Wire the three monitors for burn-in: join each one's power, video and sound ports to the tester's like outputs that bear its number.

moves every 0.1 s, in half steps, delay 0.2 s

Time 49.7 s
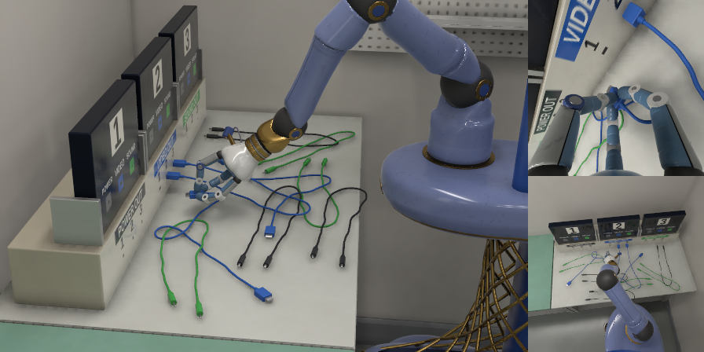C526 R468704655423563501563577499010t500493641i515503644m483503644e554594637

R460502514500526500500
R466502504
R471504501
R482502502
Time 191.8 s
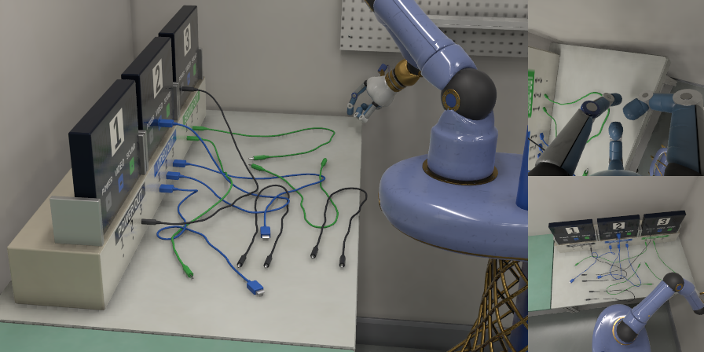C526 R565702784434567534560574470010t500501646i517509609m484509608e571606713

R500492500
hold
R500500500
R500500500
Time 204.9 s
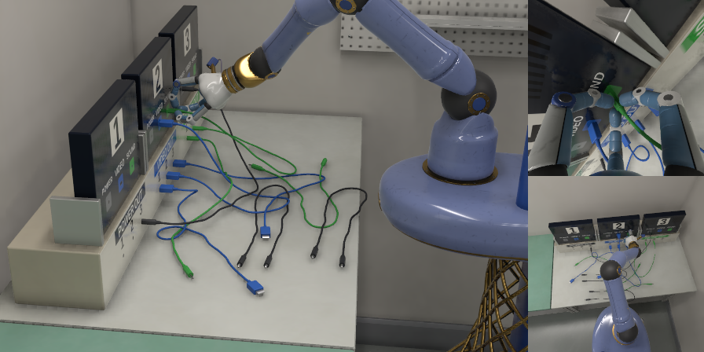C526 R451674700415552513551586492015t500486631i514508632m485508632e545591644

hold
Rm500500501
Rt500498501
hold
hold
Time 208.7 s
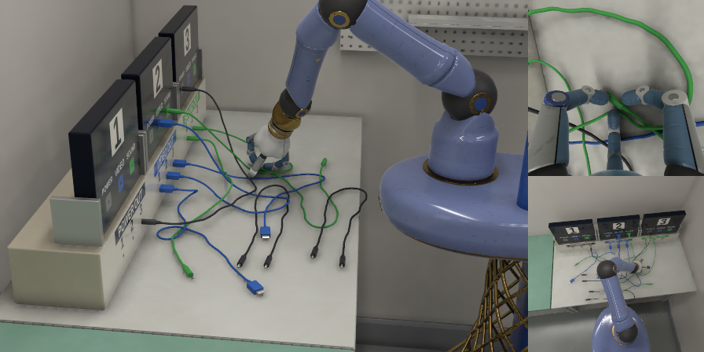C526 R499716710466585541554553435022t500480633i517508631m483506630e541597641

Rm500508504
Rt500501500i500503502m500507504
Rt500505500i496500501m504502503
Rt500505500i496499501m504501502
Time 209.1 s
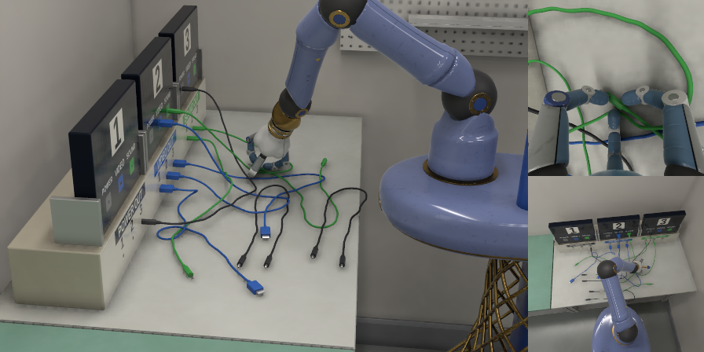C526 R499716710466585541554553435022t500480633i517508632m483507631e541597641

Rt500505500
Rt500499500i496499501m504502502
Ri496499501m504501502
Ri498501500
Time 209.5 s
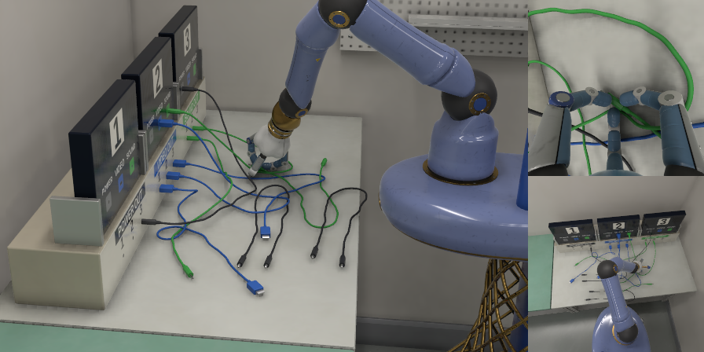C526 R499716711466585541554553435014t500485632i514506632m486504631e541597641

R500504502t500504499i495499497m505502499
R500498502t500505498i494499496m505502498
R500490502t500505498i493499496m506501497
R500480502t500504498i493498496m507500497
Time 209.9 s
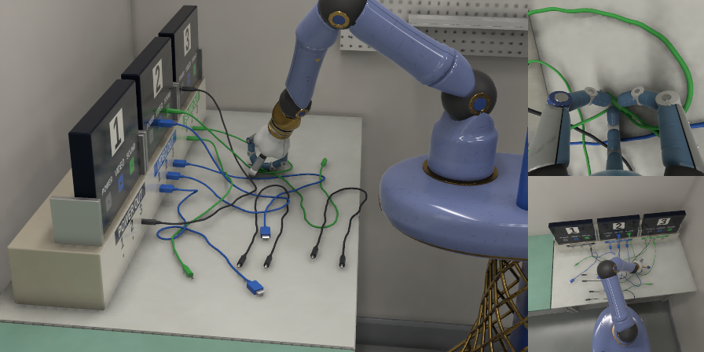C526 R499716710466585541554553435012t500484632i512505632m487503631e541597641

R500470500t500503499i492497496m508499496
R498464499t500503499i491496495m509498495
R498472499t500503499i490496494m510498494
R500486500t500504499i489495493m511497494
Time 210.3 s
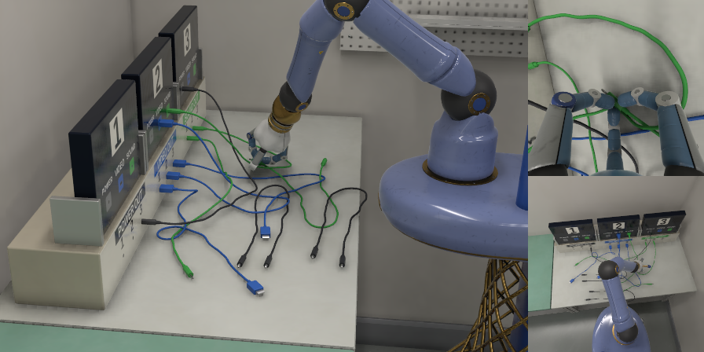C526 R499710711466585541554553435008t500489630i511505633m487504632e545591643

Rt500504499i488495492m512497493
Rt500504499m513496492
Rt500504498i486494490m514496490
Ri485493489m515495489
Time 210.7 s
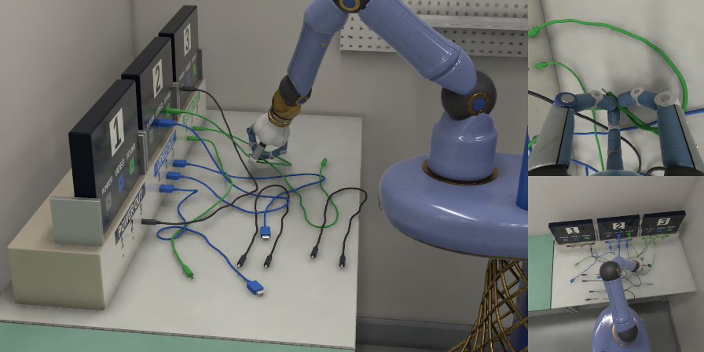C526 R499708711466585541554553435006t500492629i511505633m487504633e546590644

R500500506t500504499
R500498516500504500500t500502501i486494491m514496491
R501498531500508500500t500499503i489496493m511498494
R502496543500510500500t500497504i492497495m509500496
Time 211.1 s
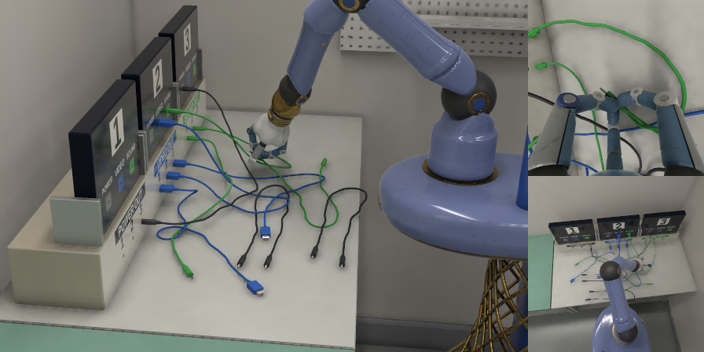C526 R499708711466585541554553435004t500495627i511504634m488502633e546590644

R504496549500512500500t500496504i493498495m508501496
R506496550500514500500t500496504i494498496m507501497
R504498542500512500500
R501498531500508502500m506501497
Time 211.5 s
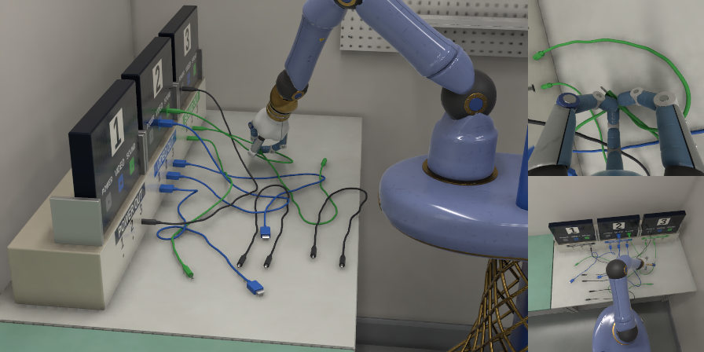C526 R500707722470585544547553430005t500493629i511505634m488503634e546589653

R502498518t500498503i494498497
Rt500498502i495499497m505501497
hold
hold
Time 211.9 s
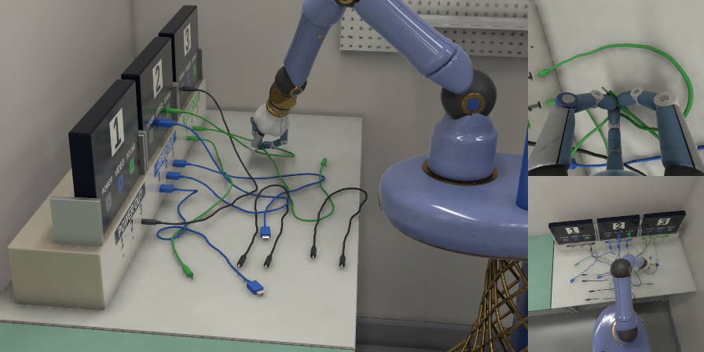C526 R501707726471584545545554428007t500491631i511505635m488504634e546590656

Rt500499501
Rm505500498
hold
hold
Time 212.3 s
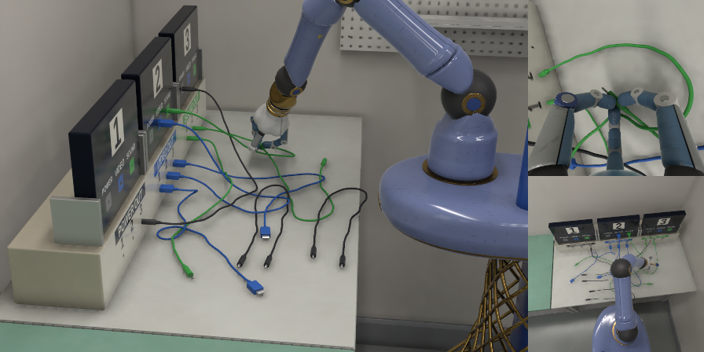C526 R501707726471584545545554428007t500490631i511505635m488504634e546590656

R500500508t500499501
R502500518
R504502534
R507502546500498500500i496499497
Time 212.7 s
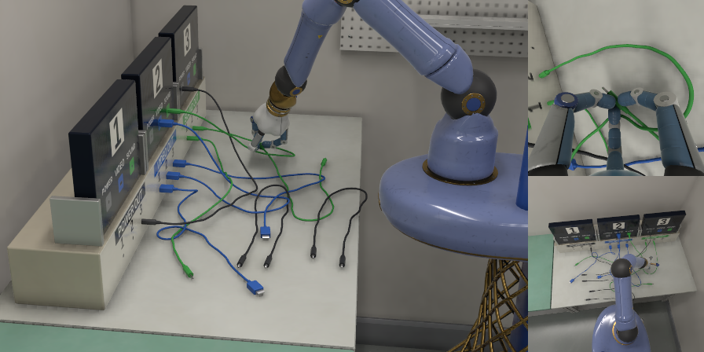C526 R501707728471584545545554428008t500490632i511505635m488504635e546590658

R507502552500496500500
R502502551500496500500
R500504551500496500500
R498506552500494500500i496498498
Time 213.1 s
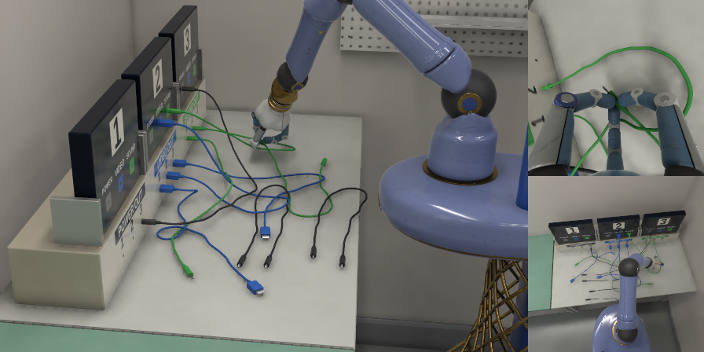C526 R501708737471584545546554429008t500490632i511506634m487504635e547590665

R498506552500492500500
R498506552500492500500
R496508549500494500500
R495508547500494500500
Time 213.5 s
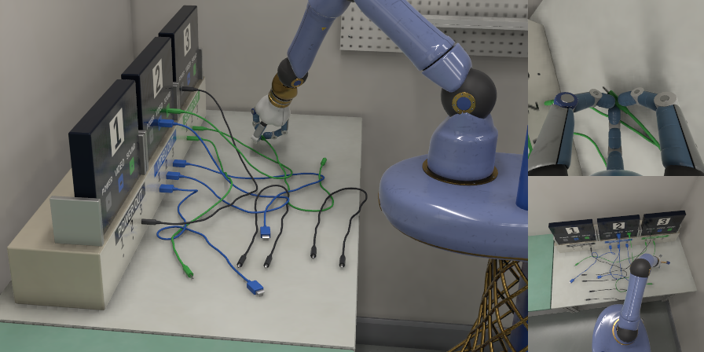C526 R501709749469585543550553432008t500489632i511506635m488504635e552593681

R493510547500494502500
R496512550500494502500
R494514549500494502500
R493514547
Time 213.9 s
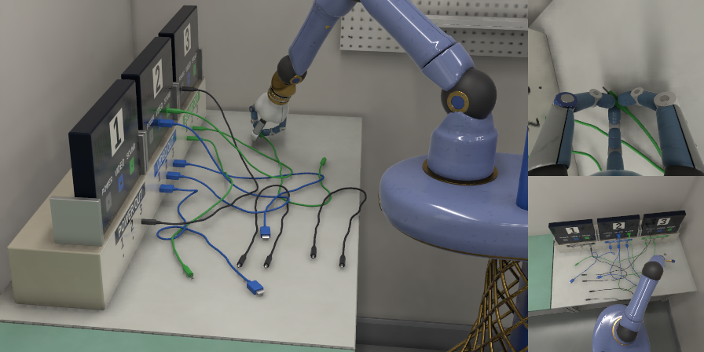C526 R500711758467584542552553433008t500489632i511506635m488504635e556595691

R494512532498498500500
R496512517
R500508506500498502500
hold
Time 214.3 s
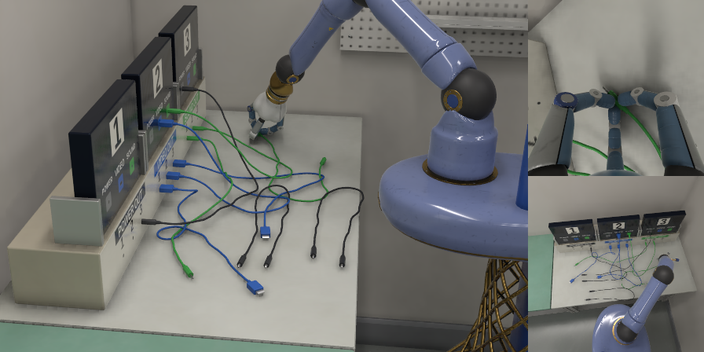C526 R499715766467585541554553434008t500489632i511506635m488504635e562602705

hold
hold
R500500500i498499499m502500499
Ri499500500m501500500
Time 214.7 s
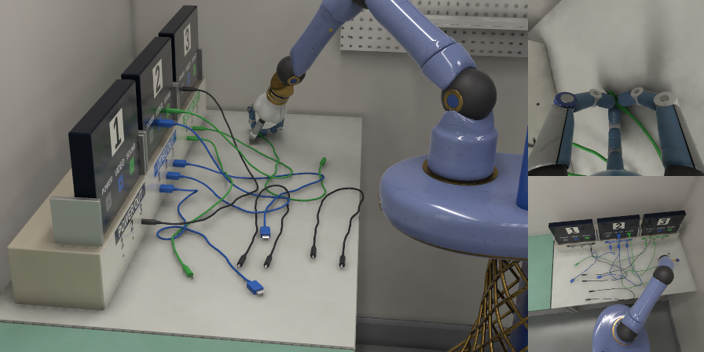C526 R499715766466584541554554435008t500489632i511505635m488504635e561602704

R500498500t500499500i501501500m499501500
Rt500498500i502501500m498501500
Rt500497500i503502500m497502500
Rt500496500i503502500m497502500
Rt500492500i506504499m494505499
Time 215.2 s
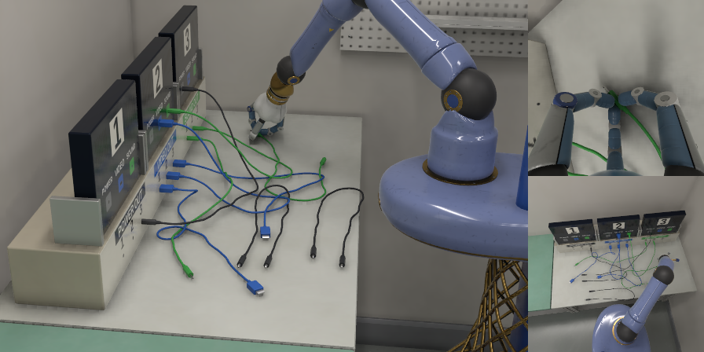C526 R499715766466584541554554435011t500488632i513506635m487505635e562602704

R500500500t500494500i504503498m496504498
Rm498503498
hold
Rm501501500
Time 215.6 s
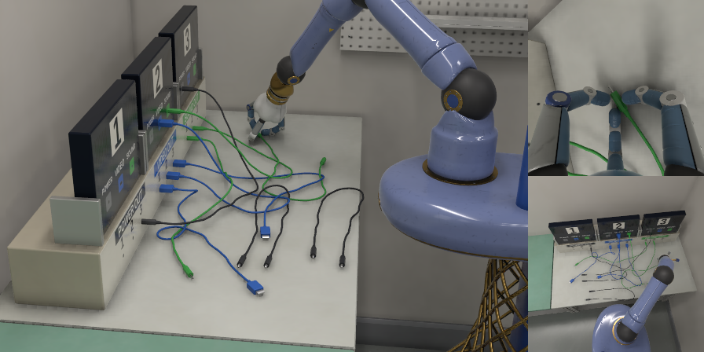C526 R499715767466584541554554435024t500481632i517509633m482509633e562602704

R500498500500504500500
R501496498500514500500
R501494496500522500500i499500500
R500496494500526500500
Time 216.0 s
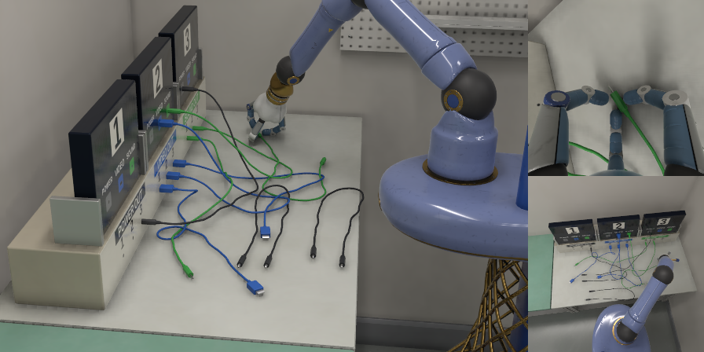C526 R499715767467584543551554433024t500480632i518510633m483510633e560602702

R501502498500522498500
R502514500500514498500
R500518500
R500514500
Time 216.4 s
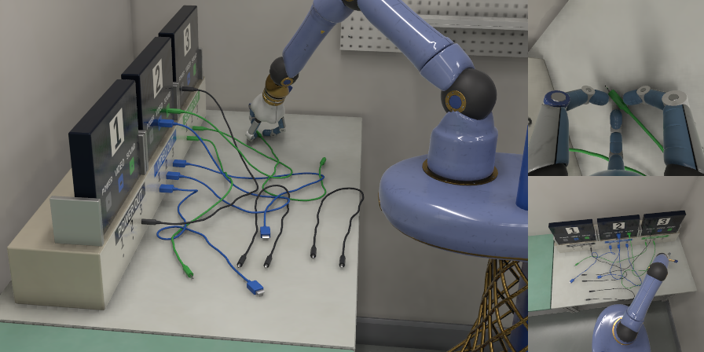C526 R499715766474585546541553426024t500480632i517510633m483510633e556602698

hold
Ri500503501
Ri501504501m499503501
Rt500504500i497501501m503501501
